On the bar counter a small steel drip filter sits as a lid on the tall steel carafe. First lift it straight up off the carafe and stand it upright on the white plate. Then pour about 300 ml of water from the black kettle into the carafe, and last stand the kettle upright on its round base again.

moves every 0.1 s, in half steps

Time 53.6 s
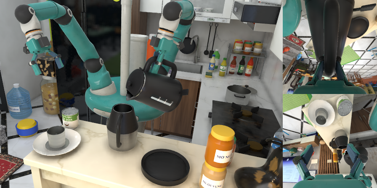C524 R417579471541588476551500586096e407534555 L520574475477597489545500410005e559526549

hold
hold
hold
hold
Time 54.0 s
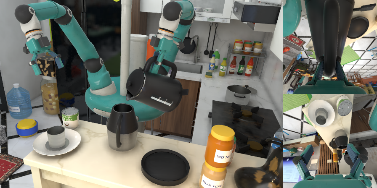C524 R417579471541588476551500586096e407534555 L520574475477597489545500410005e559526549

hold
hold
hold
hold
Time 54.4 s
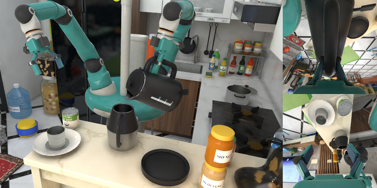C524 R417579471541588476551500586096e407534555 L520574475477597489545500410005e559526549

L499488502502500494500
L497486500503500493500
L493482497505500491500
L491480495506500489500
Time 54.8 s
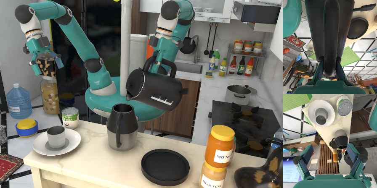C524 R417579471541588476551500586096e407534555 L520574475480597490544500410005e558526546

L488482496506500487500
L487482494506500487500
L486480491506500487500
L486480491507500485500
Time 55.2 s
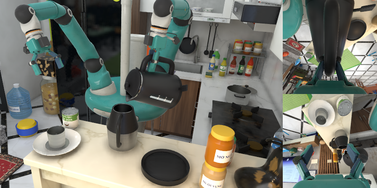C524 R417579471541588476551500586096e407534555 L517571473488599494545500411005e554526540

L488480493507500485500
L487478494509500486500
L488480496507500488500
L489482494504502488500
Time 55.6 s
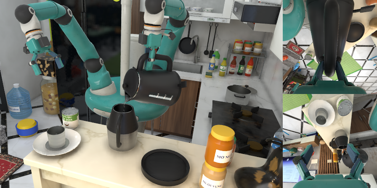C524 R417579471541588476551500586096e407534555 L514569470497600499545501411005e548527533

L493486497503502490500
L496486499505500491500
L496488502
L497486503503500493500
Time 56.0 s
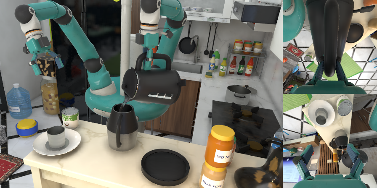C524 R417579471541588476551500586096e407534555 L512569469501600501544500410004e545527530

L496488502503500493500
L496488502503500493500
L497488500503500493500
L499486502503500493500
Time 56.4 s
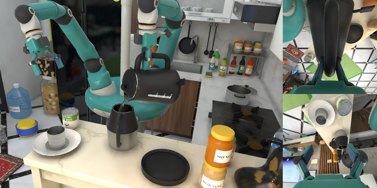C524 R417579471541588476551500586096e407534555 L511568469503600502544500410004e544528528

L497486503503500493500
L495488503503500493500
L495488503503500493500
L496488502
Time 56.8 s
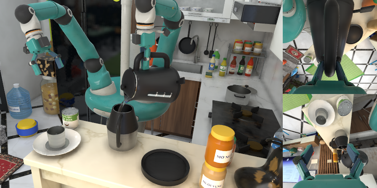C524 R417579471541588476551500586096e407534555 L510568468506600503544500410004e542528527

L496488502503500493500
R500496503 L496488502
L496488502503500493500
L497488500503500493500
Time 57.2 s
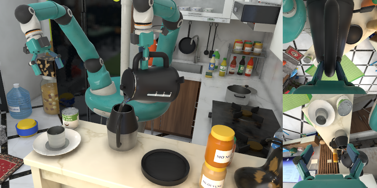C524 R417579471541588476551500586096e407534555 L509568468508600504544500410004e540529525

L497488503503500493500
L496488502503500493500
L496488502503500493500
L496488502503500493500
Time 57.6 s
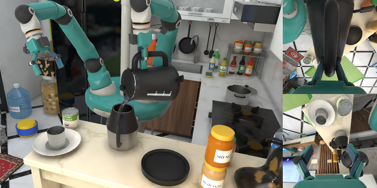C524 R417579471541588476551500586096e407534555 L509567467511599506545500410004e538529524

L496486502503500493500
hold
L496488502503502493500
hold
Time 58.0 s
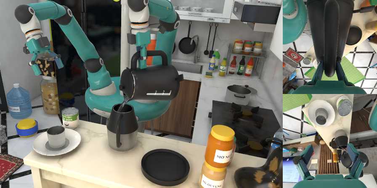C524 R417579471541588476551500586096e407534555 L508567467513599507544500410004e536530522

L497490503502500494500
hold
L502490504502500494500
hold
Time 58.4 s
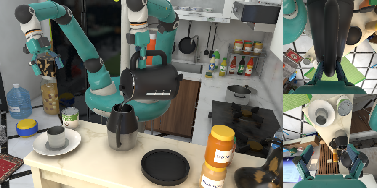C524 R417579471541588476551500586096e407534555 L508567467513599507544500410004e536530522

hold
L499490504
L499490504
hold
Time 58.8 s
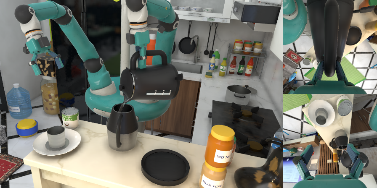C524 R417579471541588476551500586096e407534555 L507567467514599507544500410004e535530522

hold
hold
hold
hold
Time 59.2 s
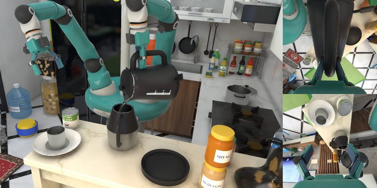C524 R417579471541588476551500586096e407534555 L507567467514599507544500410004e535530522

hold
hold
hold
hold
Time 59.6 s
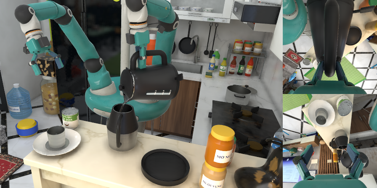C524 R417579471541588476551500586096e407534555 L507567467514599507544500410004e535530522

hold
hold
hold
hold
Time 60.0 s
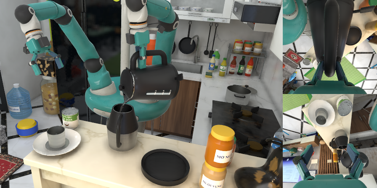C524 R417579471541588476551500586096e407534555 L507567467514599507544500410004e535530522

hold
L502490504
L505492507501500498500
L510494510499500502500
